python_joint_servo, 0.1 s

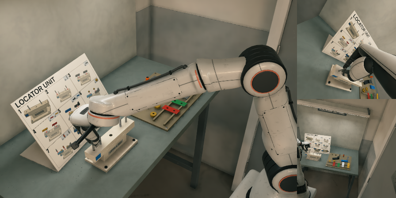R joints -36 17 98 -66 58 49, 640 260 123, 6 -26 -96, 99 -6 8, 0, tips 21 52 176, 23 75 179, 9 64 89, -15 60 80, -31 59 72. Torso joints 455. Camera -33 748 882, 52 -62 -58, -76 -65 0
arm.servo_j([-0.632, 0.304, 1.712, -1.144, 1.004, 0.856])
arm.gripper.move(0.000)
arm.move_thumb(0.021, 0.052, 0.176)
arm.move_index(0.023, 0.075, 0.179)
arm.move_middle(0.009, 0.064, 0.089)
arm.move_ring(-0.015, 0.060, 0.080)
arm.move_little(-0.031, 0.059, 0.072)
torso.move(0.455)

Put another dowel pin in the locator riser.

arm.servo_j([-0.632, 0.305, 1.718, -1.147, 0.999, 0.865])
arm.move_thumb(0.024, 0.063, 0.173)
arm.move_index(0.025, 0.064, 0.175)
arm.move_ring(-0.015, 0.061, 0.079)
arm.move_little(-0.030, 0.059, 0.072)
